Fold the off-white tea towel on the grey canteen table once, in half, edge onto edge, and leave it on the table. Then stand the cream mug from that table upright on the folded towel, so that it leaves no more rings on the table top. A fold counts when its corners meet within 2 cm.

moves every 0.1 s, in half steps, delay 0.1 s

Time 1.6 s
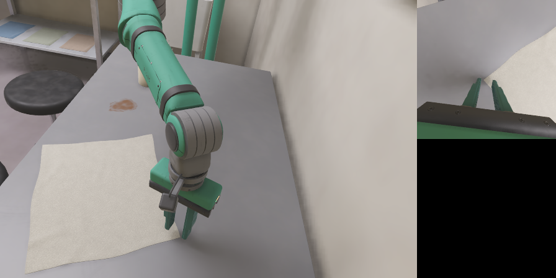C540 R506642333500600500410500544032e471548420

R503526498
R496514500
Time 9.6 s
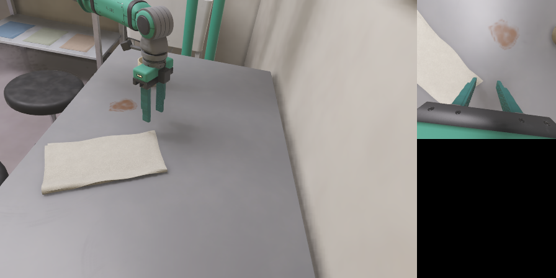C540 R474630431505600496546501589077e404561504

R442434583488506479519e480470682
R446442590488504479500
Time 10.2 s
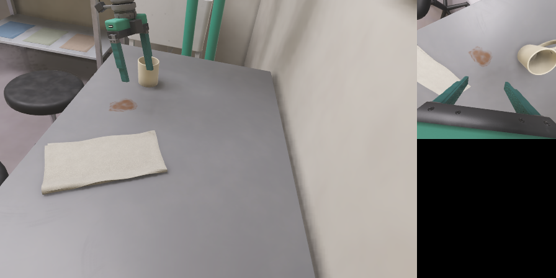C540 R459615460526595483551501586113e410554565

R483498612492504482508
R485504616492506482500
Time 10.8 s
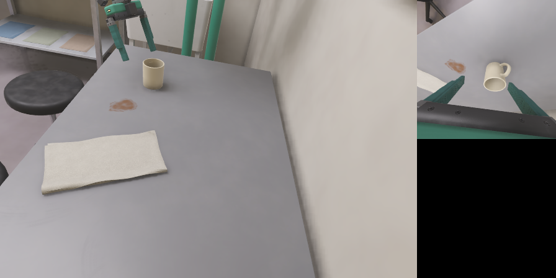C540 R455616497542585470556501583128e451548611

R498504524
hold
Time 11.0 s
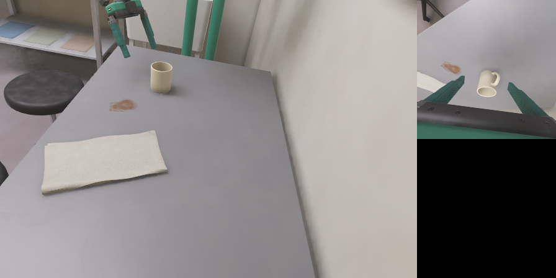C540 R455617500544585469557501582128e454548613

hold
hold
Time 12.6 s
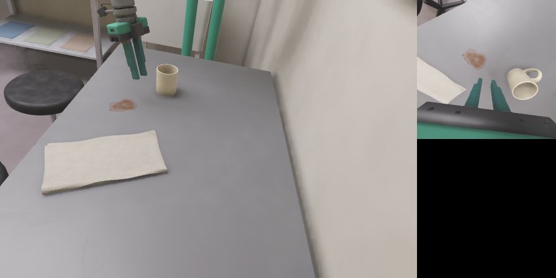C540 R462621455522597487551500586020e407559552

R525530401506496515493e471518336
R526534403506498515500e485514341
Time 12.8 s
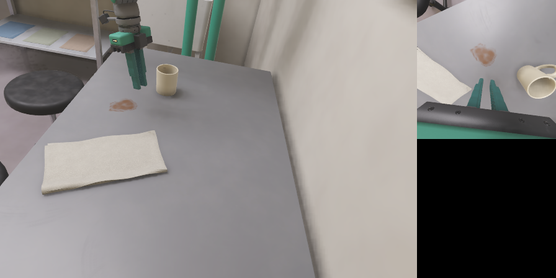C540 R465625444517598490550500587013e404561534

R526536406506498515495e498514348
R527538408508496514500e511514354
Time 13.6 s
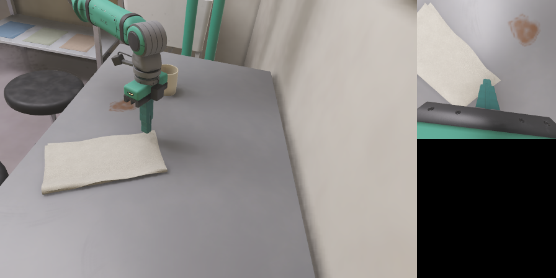C540 R474638412500600501547499588000e411565485

hold
hold
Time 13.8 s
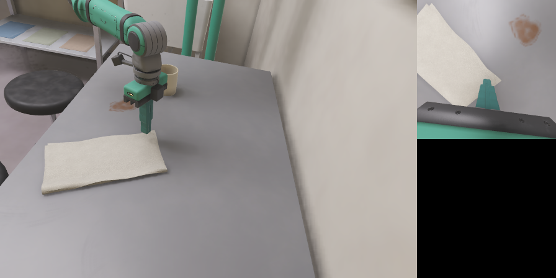C540 R474638412500600500547500588000e411565485

hold
hold
R501500497
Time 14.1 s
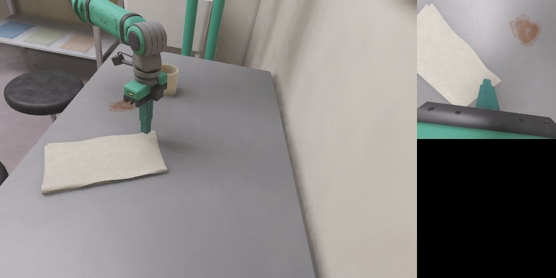C540 R474638412500600500547500588000e411565485

hold
hold
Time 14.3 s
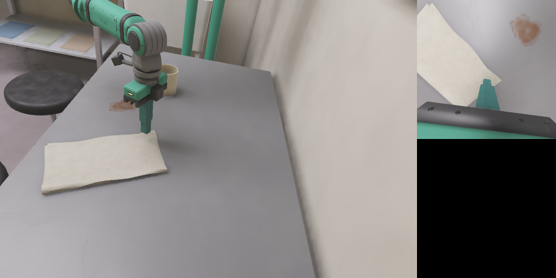C540 R474638412500600500547500588000e411565485

hold
R500514504
R503528510
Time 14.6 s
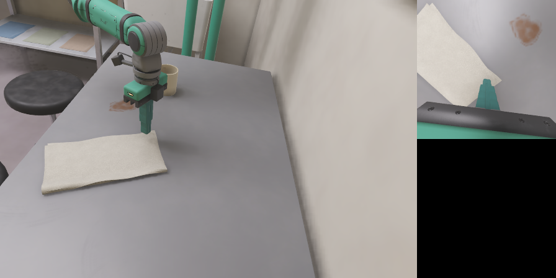C540 R474639412500600500547500588000e411565485

R504530511
R505526513
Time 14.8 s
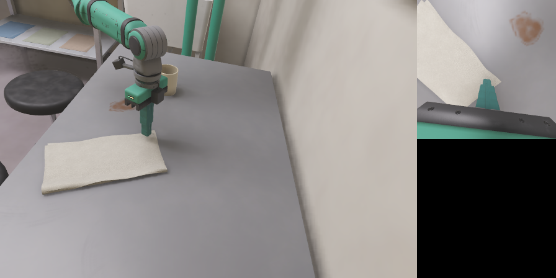C540 R475642413500600500547500588000e412567487

R507516517
R510506522
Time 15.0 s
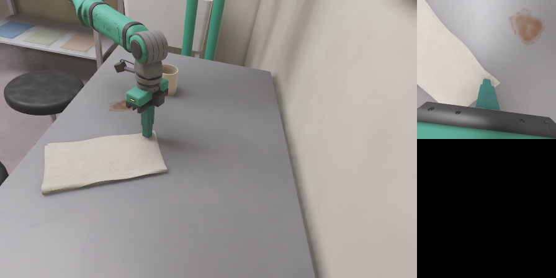C540 R476644415500600500547500588000e412569488

R513500522
R512500521e497500506
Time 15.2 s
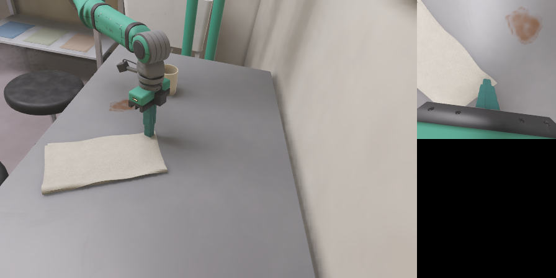C540 R477644417500600500547500588000e412570489

R507506512
R500508504
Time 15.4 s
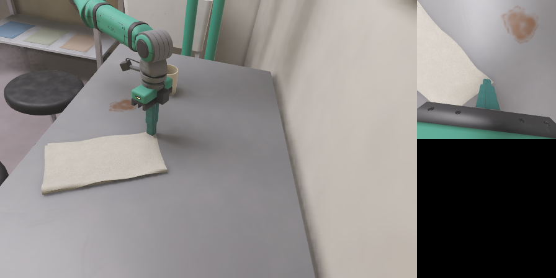C540 R478645419500600500547500588000e412569490

R500506500
R500502500
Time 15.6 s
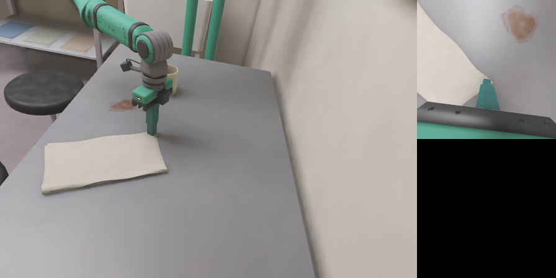C540 R478645419500600500547500588000e412570490

R501486502
R503470505
R507464517
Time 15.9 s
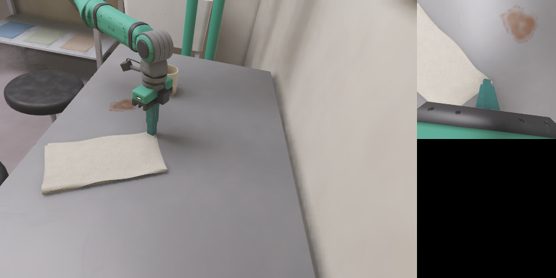C540 R478643419500600500547500588000e411569490

R516466530e491488505
R520470537e492490507
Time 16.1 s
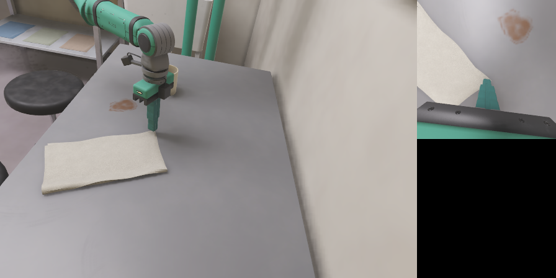C540 R479639422500600500547500588000e411568491

R520474537
R514484524
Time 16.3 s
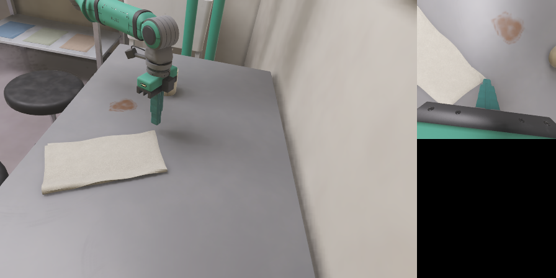C540 R481636426500600500547500588000e410567492

R506494510
hold
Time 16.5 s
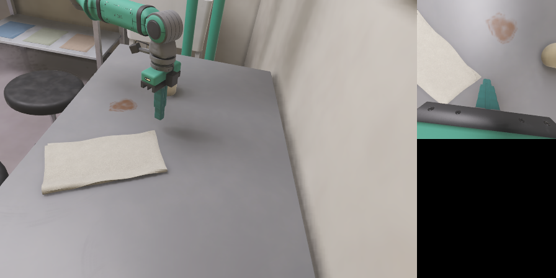C540 R482635428500600500547500588000e410567492

R500500500
hold
hold
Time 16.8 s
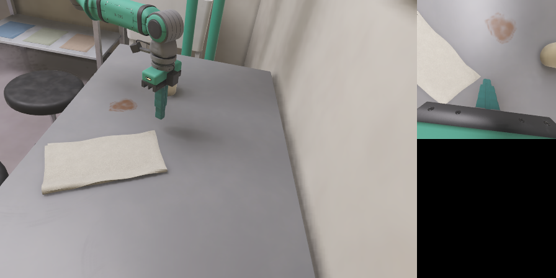C540 R483635428500600500547500588000e410567492

R488504491501486513500
R475508485501472530500
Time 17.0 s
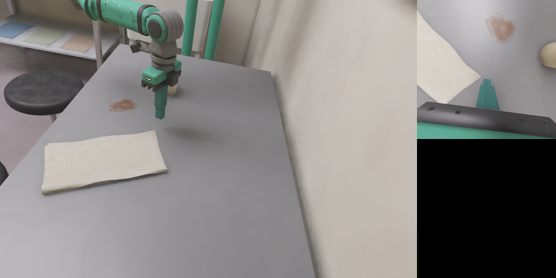C540 R481635427496600500544501590000e410566489

R470510481502468534500
R467508480502468534500e510458427
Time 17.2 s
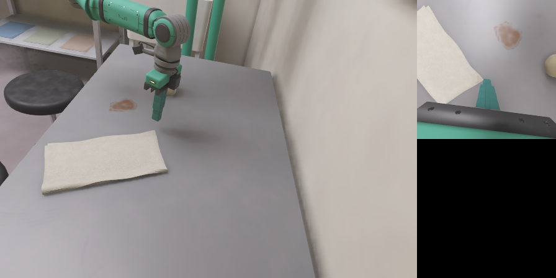C540 R478636425484599499532506595000e411562482

R466508478501468537500e515456426
R468506477500468535500e519462430
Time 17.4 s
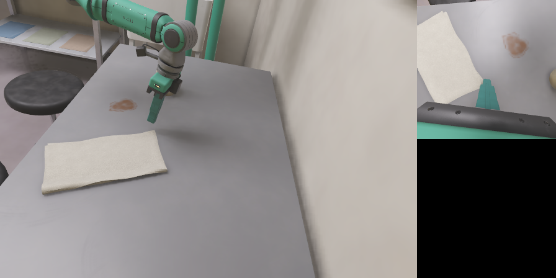C540 R475637423471596497519509598000e412557474

R471506478502468534500e522468436
R471506478502468534500e525470436
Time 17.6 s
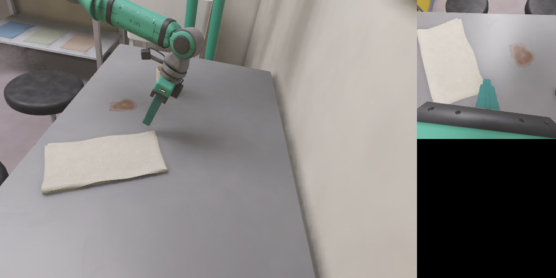C540 R471638421460591493506510599000e415554467

R471506478500468535500e529470439
R472504477502468534500
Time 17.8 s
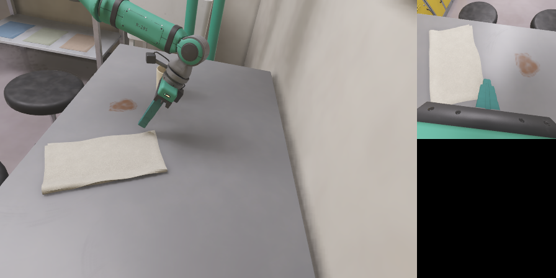C540 R468639418450585488493510599000e418551461

R471504475503468536500
R472504477502468534500
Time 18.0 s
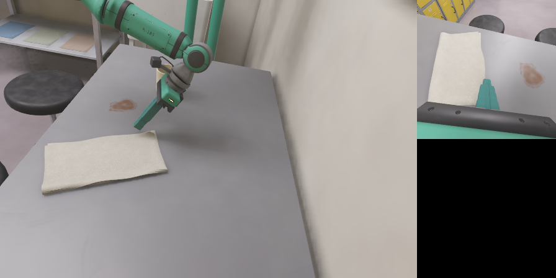C540 R465639416441578482480507598000e421548455

R474504476502468534500
R477504477500470532500e537482453
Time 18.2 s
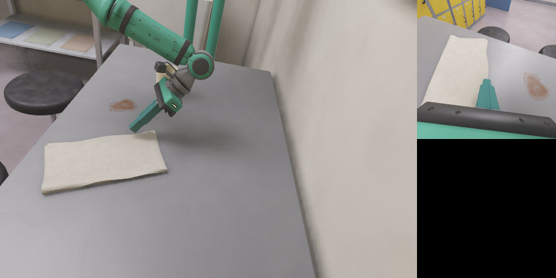C540 R462640413434571475468503595000e425546450

R486502485501482521500
R495500496
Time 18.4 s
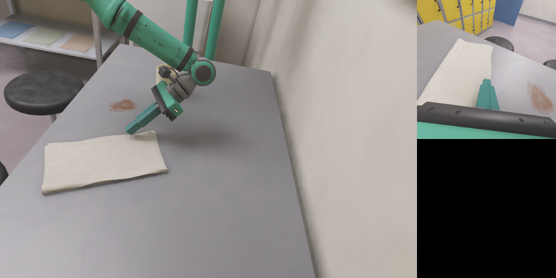C540 R460640411430565469460500592000e428545446

hold
R500500500500500500500
hold
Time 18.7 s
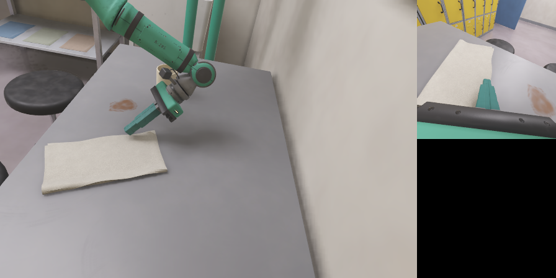C540 R460640411430564469460500592000e428545446

hold
R512500509500514481500
R523500519500530465500
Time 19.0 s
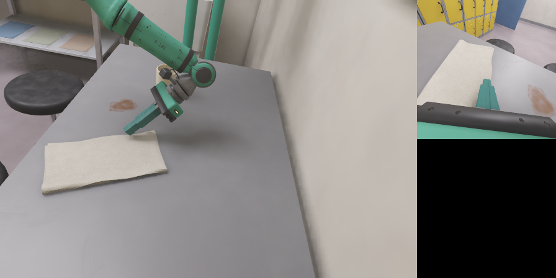C540 R461640412432568472463502593000e426545448

R526500524501536458500e454516560
R529500522500536456500e458516562
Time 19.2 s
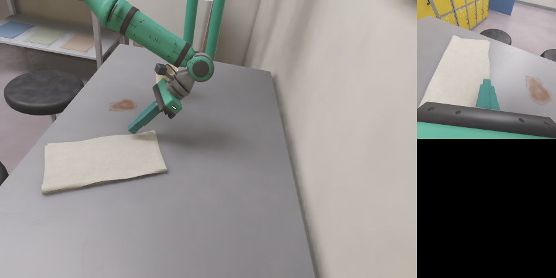C540 R464640414440578481477506597000e421547454

R531500521500536456500e459522568
R530500519500536456500e462528574
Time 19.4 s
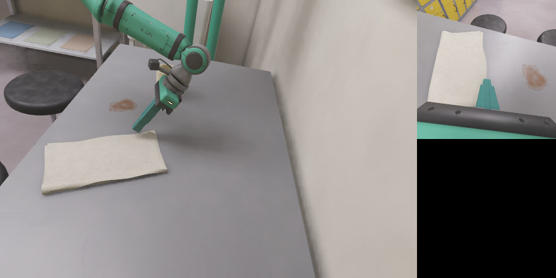C540 R468640417451587488491509599000e417550461

R530498519501536458500
R533498520502534457500
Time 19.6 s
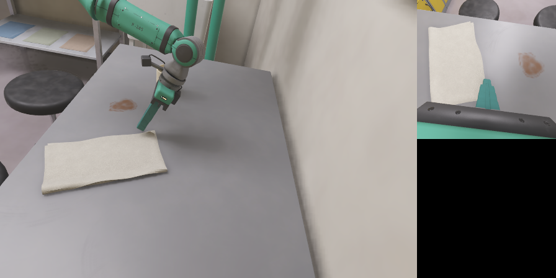C540 R471640419464593494506509599000e413553469

R534498517501534455500
R531498517501536458500e479538582
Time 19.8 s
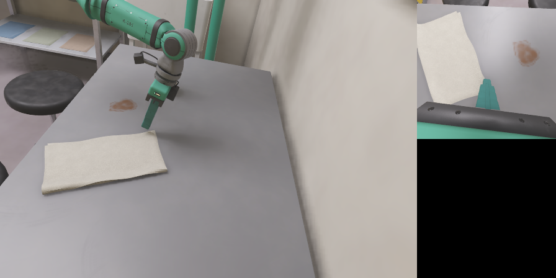C540 R474640421480598498520506598000e411558478

R526502513500530465500
R521508508500522472500
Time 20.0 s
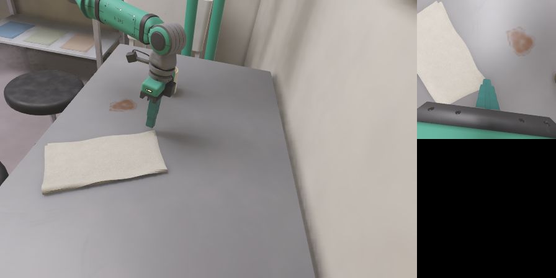C540 R477640422493600500532502595000e409561485

R512520505500512484500
R504526502
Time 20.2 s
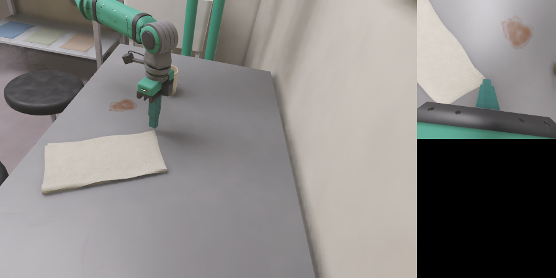C540 R479641423500600500537500593000e409565490

R503520501
hold
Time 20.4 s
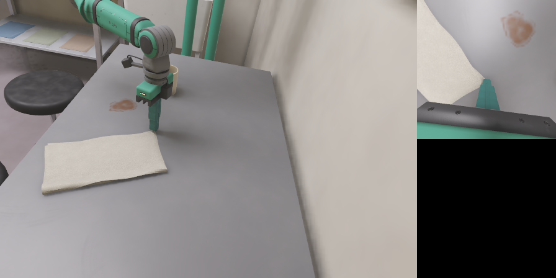C540 R479644423500600500537500593000e410566490

hold
hold
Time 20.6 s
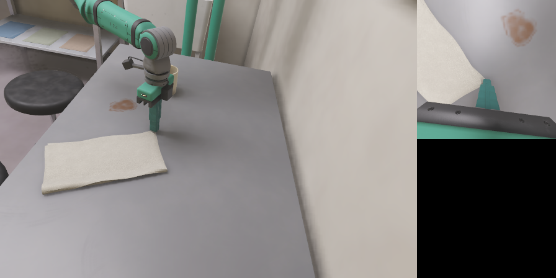C540 R479644423500600500537500593000e410566490

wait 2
R496500500
hold
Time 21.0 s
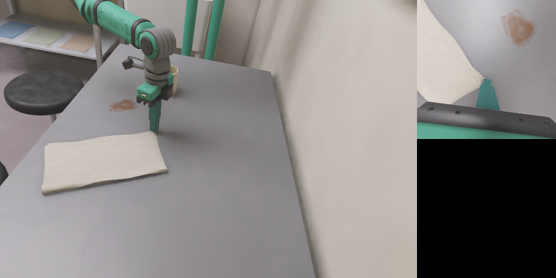C540 R479644423500600500537500593000e410566490

hold
hold
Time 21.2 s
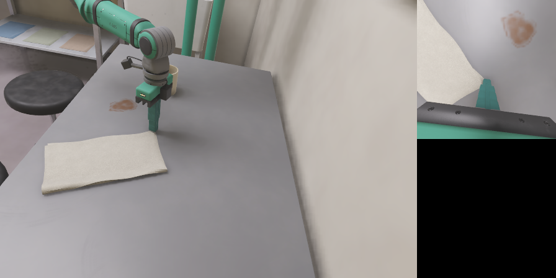C540 R478644423500600500537500593000e410566490

R499500494
R496500486
R495500484
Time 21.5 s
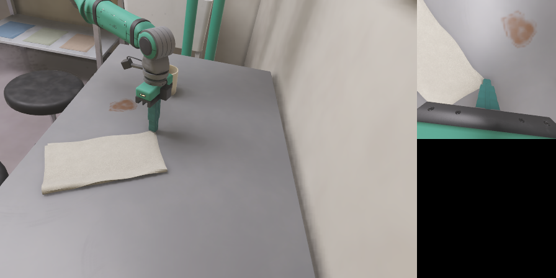C540 R478644422500600500537500593000e410566490

R494500485
R493502488e499494494
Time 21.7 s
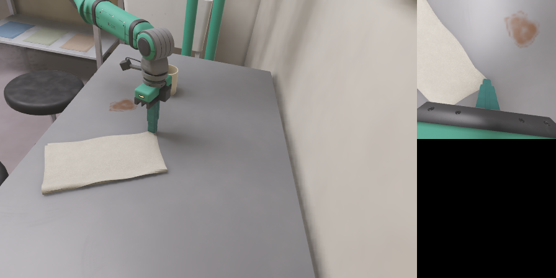C540 R478644420500600500537500593000e410566489

R495506491e500496496
R497506495
